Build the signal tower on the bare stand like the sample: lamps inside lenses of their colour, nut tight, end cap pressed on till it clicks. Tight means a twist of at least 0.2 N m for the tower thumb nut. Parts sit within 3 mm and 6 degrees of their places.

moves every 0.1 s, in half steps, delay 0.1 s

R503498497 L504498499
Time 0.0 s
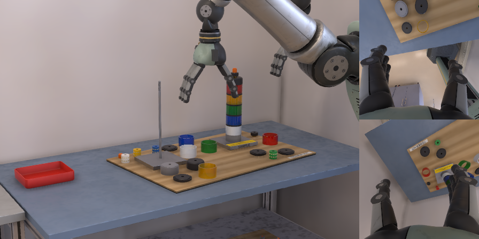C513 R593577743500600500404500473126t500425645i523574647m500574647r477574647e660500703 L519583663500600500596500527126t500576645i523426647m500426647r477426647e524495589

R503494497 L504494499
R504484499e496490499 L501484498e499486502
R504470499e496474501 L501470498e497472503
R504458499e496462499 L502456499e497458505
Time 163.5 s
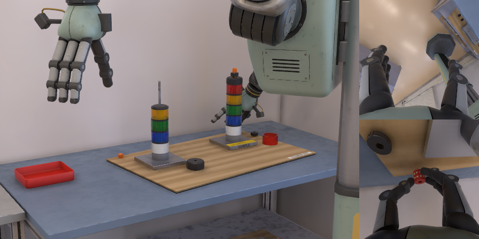C513 R546633794458584534426489434021t500482644i523511645m500520646r477584643e616522728 L457549517501600500540500592126t500576645i523426647m500426647r477426647e517462475

R483392512500494500500
R476394511499492498500m500490497r500498501
R470392505499492498500
R467398493500492500500
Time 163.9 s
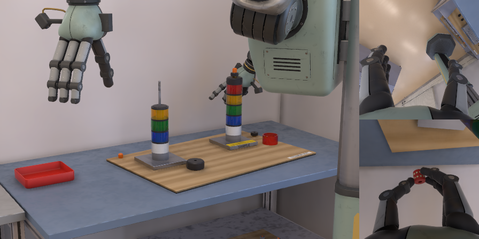C513 R543611797457584532429490431021t500482644i523511645m500520646r477583643e623520725 L457549517500600500540500592126t500576645i523426647m500426647r477426647e517461475

R458406471500492500500
R451420450500492500500
R444436431500492500500
R444456419498492501500
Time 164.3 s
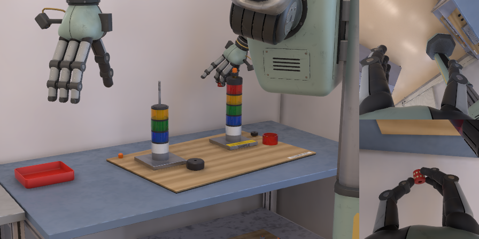C513 R534591791455584530433490426021t500482644i523511645m500520646r477582644e625518725 L457549517500600500540500592126t500576645i523426647m500426647r477426647e517461475

R442466411498492501500
R443472409500490500500
R445472408500490500500
R445472410500492500500
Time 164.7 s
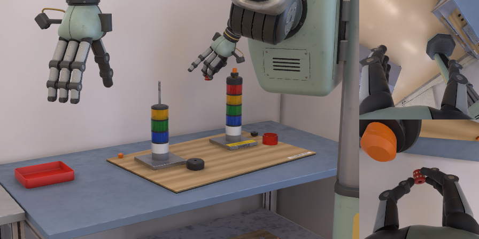C513 R521583773453584527438490422021t500482644i523511645m500520646r477582644e623518725 L457549517501600500540500592126t500576645i523426647m500426647r477426647e517461475

R445474408498492501500
R444474406498490501500
R445474408500490500500
R445474410500492500500
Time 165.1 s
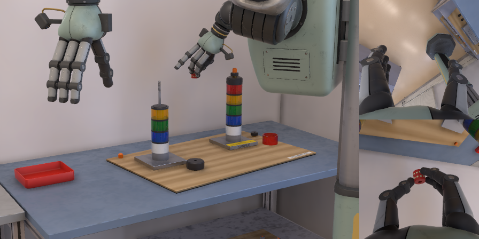C513 R509578753451584523443489419021t500482644i523511645m500520646r477582644e617516728 L457549517500600500540500592126t500576645i523426647m500426647r477426647e517461475

R445472410500492500500
R445474410499492498500
R445474410500492500500e424480517 Le499500502
R446476412498492501500e422476511
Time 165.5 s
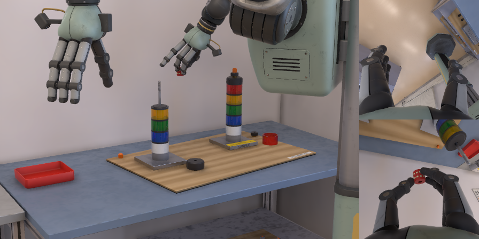C513 R497572734450584521448490415021t500482644i523511645m500520646r477582644e604514732 L457549517500600500540500592126t500576645i523426647m500426647r477426647e517461475

R448476413498492501500e416474507
R452486417e418474504
R464502438500496500500e435486501
R477516459
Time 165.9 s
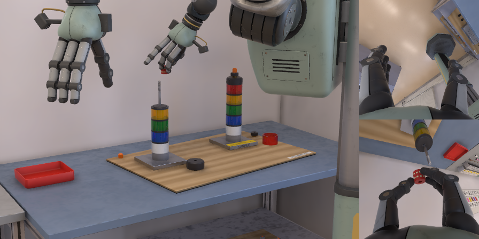C513 R485568715449584518452489413021t500482644i523511645m500520646r477582644e587509734 L457549517501600500540500592126t500576645i523426647m500426647r477426647e517461475

R492514481
hold
hold
hold
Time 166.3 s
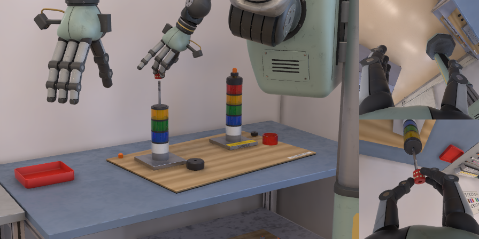C513 R482571710449584517453490412021t500482644i523511645m500520646r477582644e581509734 L457549517501600500540500592126t500576645i523426647m500426647r477426647e518462475

hold
hold
hold
hold
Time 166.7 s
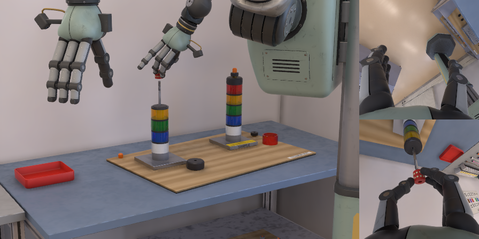C513 R482571710449584517453489412021t500482644i523511645m500520646r477582644e582509734 L457549517501600500540500592126t500576645i523426647m500426647r477426647e517462475

R502498501
hold
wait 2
R502502499
R502506501
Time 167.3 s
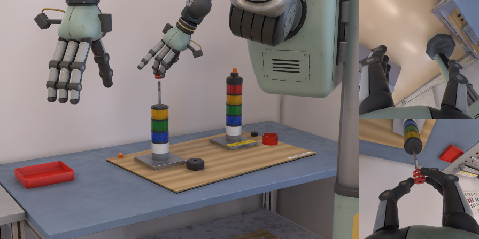C513 R482571710449584517453489412021t500482644i523511645m500520646r477582644e582509734 L457549517501600500540500592126t500576645i523426647m500426647r477426647e517462475

R503508503
R504508501
R504506499
R502504499
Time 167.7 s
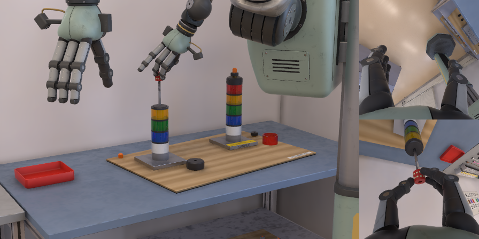C513 R482573711449584517453490412021t500482644i523511645m500520646r477582644e582510734 L457549517501600500540500592126t500576645i523426647m500426647r477426647e517462475

R502504499
R502504499
R502502499
R502502499
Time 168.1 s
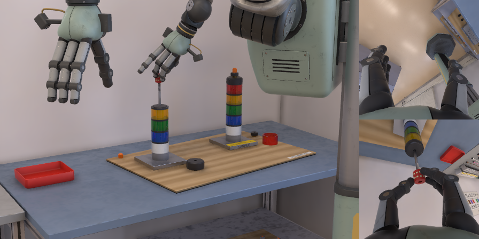C513 R482574711449584517453489412021t500482644i523511645m500520646r477582644e582510734 L457549517501600500540500592126t500576645i523426647m500426647r477426647e517462475

R502504499
R504504499
R504506499
R502508499
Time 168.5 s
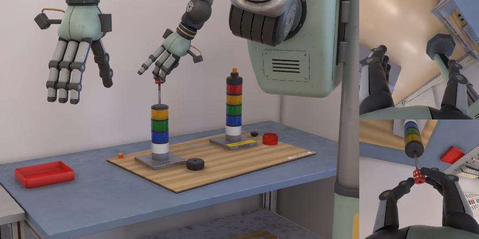C513 R482575711449584517453489412021t500482644i523511645m500520646r477582644e582510734 L457549517501600500540500592126t500576645i523426647m500426647r477426647e517462475

R502510499
R502510499
R502506499
hold
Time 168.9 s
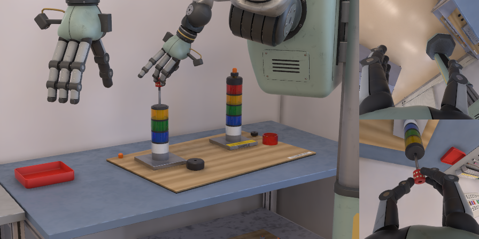C513 R482577711449584517453490412021t500482644i523511645m500520646r477582644e582511734 L457549517501600500540500592126t500576645i523426647m500426647r477426647e517462475

hold
R502522499
R502544499
R502556499
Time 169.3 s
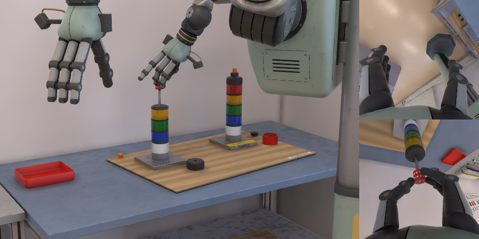C513 R482581711449585517453490412021t500482644i523511645m500520646r477582644e582512734 L457549517500600500540500592126t500576645i523426647m500426647r477426647e517462475

R502556499
R502544499
R504530499
R504514499
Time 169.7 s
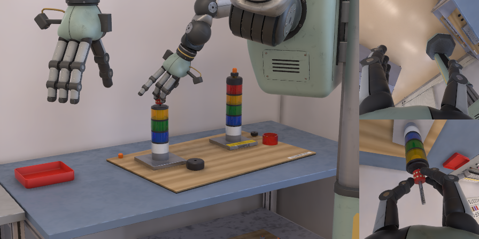C513 R482592711449585517453490412021t500482644i523511645m500520646r477582644e582516734 L457549517501600500540500592126t500576645i523426647m500426647r477426647e517462475

hold
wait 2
Rt500504499m500492497r500499500
R502500499t500501500m500497499
Rt500499500m500501500r500501500
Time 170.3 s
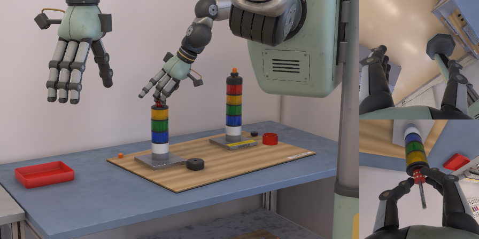C513 R482593711449584517453489412021t500481644i523511645m500520646r477581644e582517734 L457549517501600500540500592126t500576645i523426647m500426647r477426647e517462475

Ri500501500r500501500
Rt500499500i500502500m500501500
Rt500499500m500501500
Rt500497500i500504500m500503500
R506496498t500492500i500510501m500506500r500507496
R532482488t500489500i500515501m500509500r500514491
R562470483t500487500i500517502m500511500r500515490
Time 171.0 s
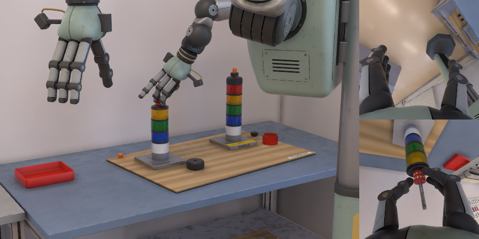C513 R482593711449584517453489412029t500478645i523516645m500524646r477583644e582517734 L457549517501600500540500592126t500576645i523426647m500426647r477426647e517462475

R589478496500496500500t500487500i500516501m500512500r500513490
R603496515500490500500t500487500i500515501m500512500r500508493
R606514532500488500500t500490500r500506495
R601524542500486500500m500504500
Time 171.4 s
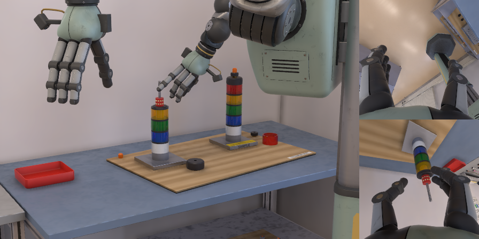C513 R499589710449584516456490411056t500464645i523534646m500537647r477598633e601517733 L457549517501600500540500592126t500576645i523426647m500426647r477426647e518462475

R594528549500486500500i500503500e632506445
R592530549500486500500r500501499e619508439
R593530551500484500500e605506434
R592530549502482499500e590500437
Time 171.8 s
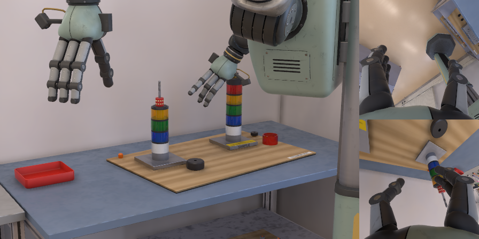C513 R520596720448585510465490407065t500458645i523540647m500541647r477602630e630519721 L457549517501600500540500592126t500576645i523426647m500426647r477426647e517462475

R592532554502482499500e572496442
R588534557502484499500e552496451
R586534562502484499500e538498461
R584536562502482499500
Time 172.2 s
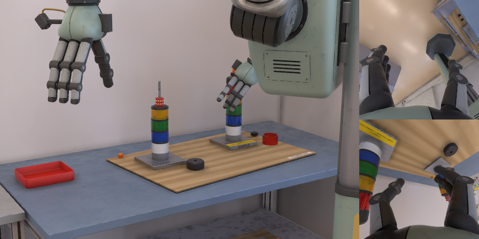C513 R539603732447585505478491403066t500458645i523541647m500541647r477603629e646519709 L457549517501600500540500592126t500576645i523426647m500426647r477426647e517462475

R581538565502484499500
R579538568502484499500
R576538571502484501500e494498506
R574540571500486500500e484502517
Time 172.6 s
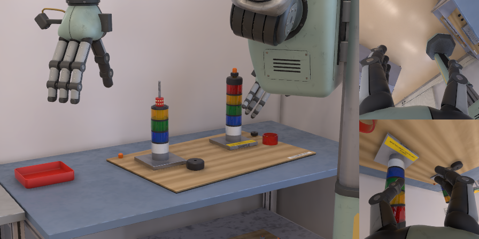C513 R557611746447585499490492401066t500458645i523541647m500541647r477603629e649517706 L457549517501600500540500592126t500576645i523426647m500426647r477426647e517461475

R572540572500488500500e476502524 Le500502500
R568540565502488499500
R553538551502490499500
R540538534502494499500
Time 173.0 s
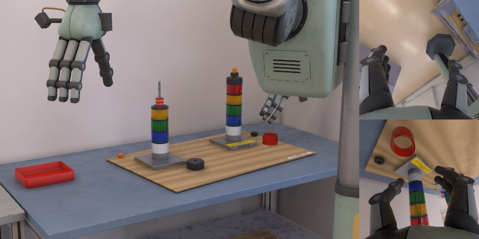C513 R572620761447584493500492400066t500458645i523541647m500541647r477603629e645517710 L457549517500600500540500592126t500576645i523426647m500426647r477426647e517461475

R518520518502498499500
hold
hold
hold
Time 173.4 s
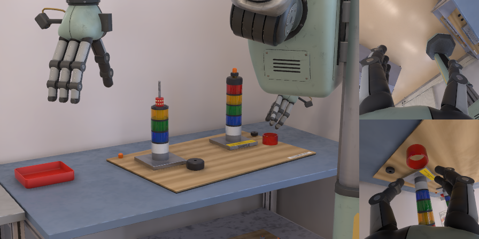C513 R577625766447584492503493400066t500458645i523541647m500541647r477603629e641518714 L457549517500600500540500592126t500576645i523426647m500426647r477426647e517462475

hold
hold
R501498498
R501498496
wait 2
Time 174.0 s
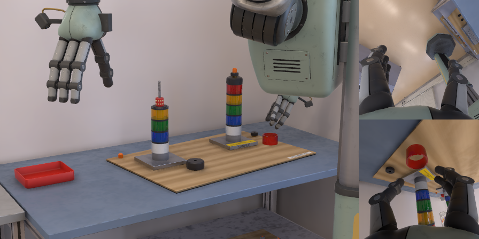C513 R577625766447585492503493400066t500458645i523541647m500541647r477603629e641518714 L457549517500600500540500592126t500576645i523426647m500426647r477426647e517462475

hold
R502520499
R504540499t500502500i500498500m500498500
R501550498t500501500i500499500m500499500
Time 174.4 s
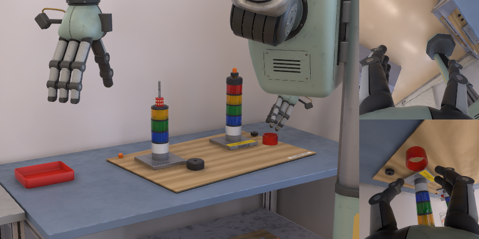C513 R577628766447585492503493400066t500458645i523541647m500541647r477603629e640518714 L457549517500600500540500592126t500576645i523426647m500426647r477426647e517462475

R501548498t500505500i500497500m500497500r500498502
R501538498t500501500i500499500m500499500r500500501
R501524498t500504500i500496500m500495500
R501512498t500505500i500495500m500495500
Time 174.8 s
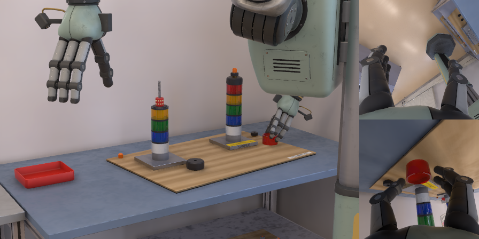C513 R577638766447585492503493400061t500460645i523539647m500539647r477602629e636521718 L457549517501600500540500592126t500576645i523426647m500426647r477426647e517462475

R502504499i500495500m500495500
Rt500505500i500495500m500495500r500501499
R501498498t500505500i500495500m500495500
Rt500499500i500495500m500499500
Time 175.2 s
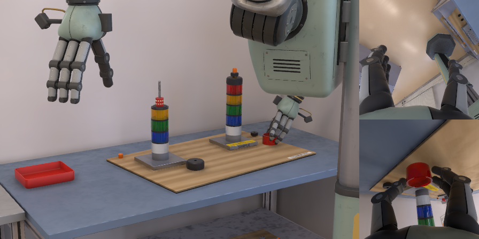C513 R577639766447585492503493400053t500464645i523534647m500535647r477601630e634522719 L457549517500600500540500592126t500576645i523426647m500426647r477426647e517462475

Rt500499500i500495500
Ri500495500
Ri500495500
Rt500504499i500498499m500497499r500501499
Rt500507499i500497499m500495499r500498502
Rr500495504
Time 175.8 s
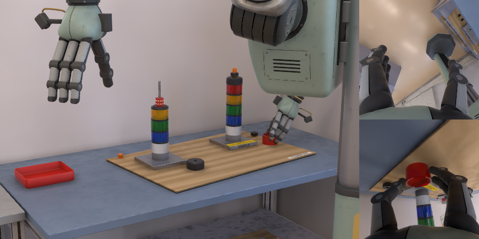C513 R577639766447585492503493400053t500463645i523528647m500534647r477601631e635522719 L457549517501600500540500592126t500576645i523426647m500426647r477426647e517462475

Rr500494505
R499494498i500496499r500494505e506506494
R496470495r500494504
R491442490500502500500r500496503
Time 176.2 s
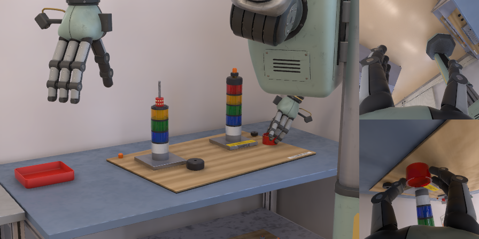C513 R577639766447585492503493400052t500464645i523529647m500534646r477595635e635523718 L457549517500600500540500592126t500576645i523426647m500426647r477426647e517461475

R477424473500508500500
R458420458500516500500r500497502
R445422450500524500500r500499501
R437428446500528500500
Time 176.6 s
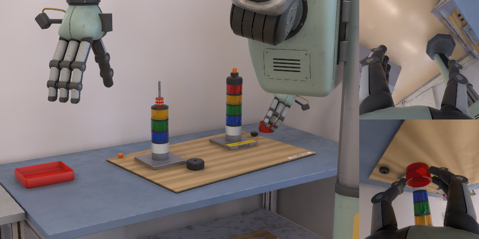C513 R572625761447585496497493400052t500464645i523529647m500534646r477591638e644518711 L457549517500600500540500592126t500576645i523426647m500426647r477426647e517461475

R434434443501530502500r500499500e535504464
R434434441499530502500r500500499e527510471
R434436443498530501500e512508486
R434438443500530500500r500496502e500504500
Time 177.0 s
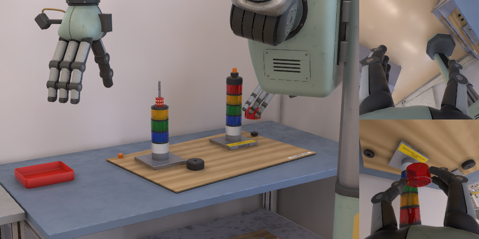C513 R558610749447585508475493404052t500464645i523529647m500534646r477589640e652518703 L457549517501600500540500592126t500576645i523426647m500426647r477426647e517462475

R432438441500528500500r500493504e491500513
R431440444500522500500e476500530
R425440446500514500500e458498546
R424446450498506501500e446496556
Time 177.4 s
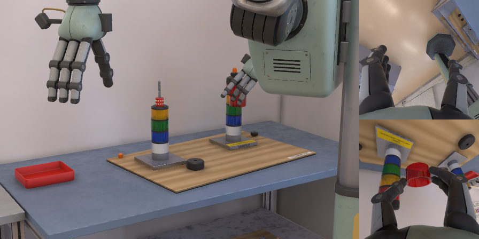C513 R543597737450585519456494411052t500464645i523529646m500534646r477584642e650519706 L457549517500600500540500592126t500576645i523426647m500426647r477426647e517462475

R421448455e431496561
R420450456e417498565
R414450459
R412456460
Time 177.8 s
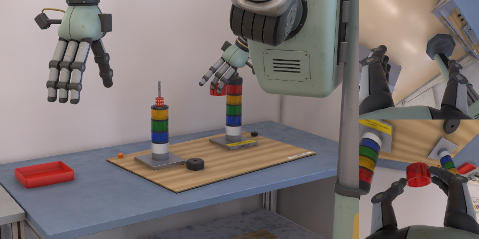C513 R526585727450585520453493412052t500464645i523529646m500534646r477583643e635518718 L457549517500600500540500592126t500576645i523426647m500426647r477426647e517462475

R409458463
R410458465
R410460467
R410460467
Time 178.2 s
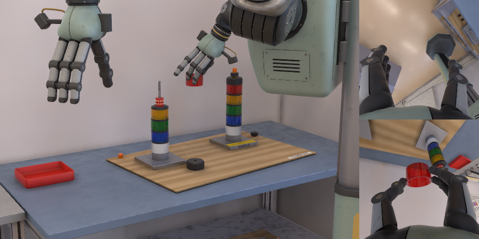C513 R506576719450585519453493412052t500464645i523529646m500534646r477583643e610516730 L457549517500600500540500592126t500576645i523426647m500426647r477426647e517462475

R410464465
R417472467e390470504
R438492475e422474499
R462506486e451486496
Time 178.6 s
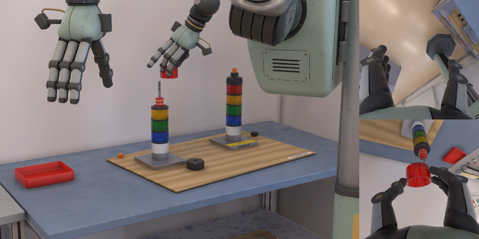C513 R487569712451585519453493412052t500464645i523529646m500534646r477583643e585511734 L457549517501600500540500592126t500576645i523426647m500426647r477426647e517462475

R484510495
hold
hold
hold
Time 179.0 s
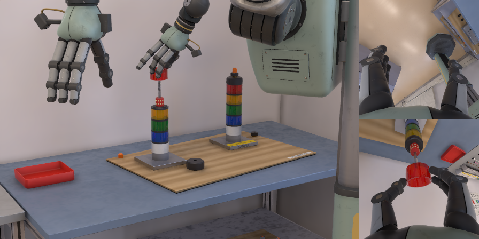C513 R481570710451585519453493412052t500464645i523529646m500534646r477583643e579509734 L457549517501600500540500592126t500576645i523426647m500426647r477426647e517462475

hold
hold
hold
hold
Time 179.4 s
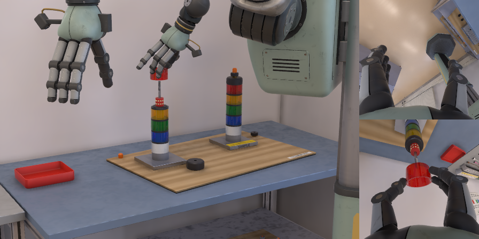C513 R481570710450585519453493412052t500464645i523529646m500534646r477583643e579510734 L457549517501600500540500592126t500576645i523426647m500426647r477426647e517462475

hold
R504518501
R504542501
R504562499
R504572499
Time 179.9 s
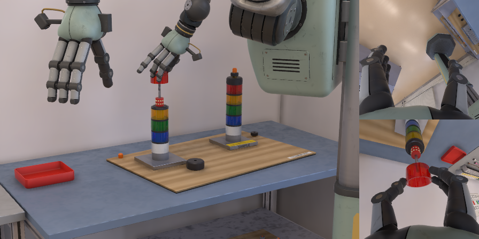C513 R481575711450585519453493412052t500464645i523529646m500534646r477583643e580511734 L457549517501600500540500592126t500576645i523426647m500426647r477426647e517462475

R502568499
R502556499
R504540499
R504524499
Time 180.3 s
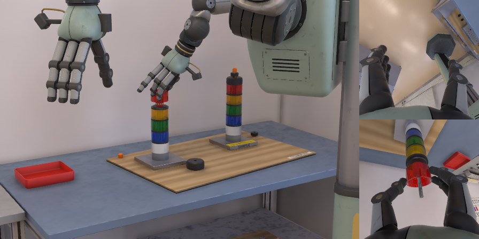C513 R481589711451585519453493412052t500464645i523529646m500534646r477583643e580517734 L457549517501600500540500592126t500576645i523426647m500426647r477426647e517462475

R502512499
hold
hold
hold
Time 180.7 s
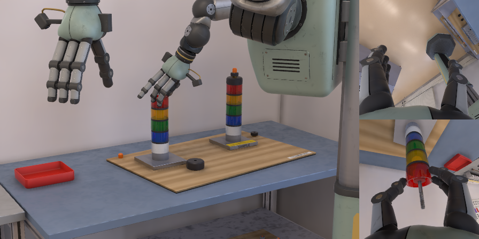C513 R481593711450585519453493412051t500464645i523529646m500534646r477583643e580518734 L457549517500600500540500592126t500576645i523426647m500426647r477426647e517462475

Rt500505500i500497500m500497500
R502502499t500502500i500499500m500499500
Rt500499500i500501500m500501500
hold
Rt500499500i500501500m500501500
Rt500499500i500501500m500501500
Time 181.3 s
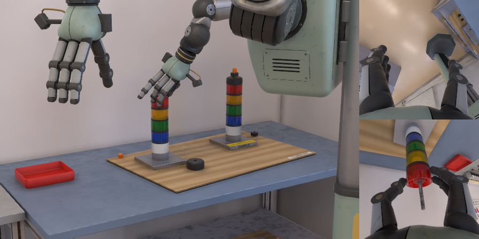C513 R481593711450585519453493412054t500463645i523530647m500535646r477583643e580519734 L457549517501600500540500592126t500576645i523426647m500426647r477426647e517462475

Rt500496500i500503500m500503500
R507496496t500492500i500509500m500507500r500506496
R532488482i500511500m500507500r500512492
R559484467t500495500m500505500r500515490
R574512461500492500500t500499500m500502500r500513491
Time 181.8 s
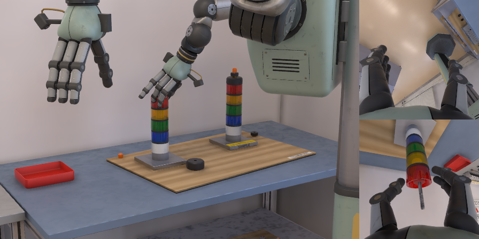C513 R484592709450585519453493412064t500458645i523537647m500540646r477587640e581518734 L457549517501600500540500592126t500576645i523426647m500426647r477426647e517462475

R574552461500480500500t500501500i500501500m500499500r500509493
R565582468498474501500m500499500r500505496
R554594473498470501500r500503497
R547596477498470501500
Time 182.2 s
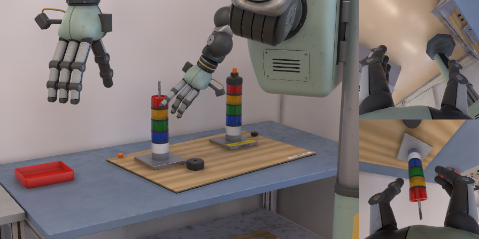C513 R499602701449585513464493407067t500457645i523541647m500541646r477600631e595522733 L457549517500600500540500592126t500576645i523426647m500426647r477426647e517462475

R542594481499472502500
R533580486499478502500r500501500
R522562491499486502500
R513534494
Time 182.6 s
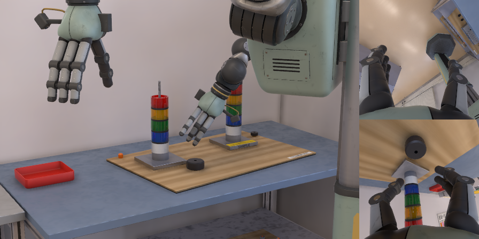C513 R507621697447585502483492402066t500457645i523541647m500541646r477602629e604525732 L457549517500600500540500592126t500576645i523426647m500426647r477426647e517461475

R506512498
hold
hold
R501518498e482502503
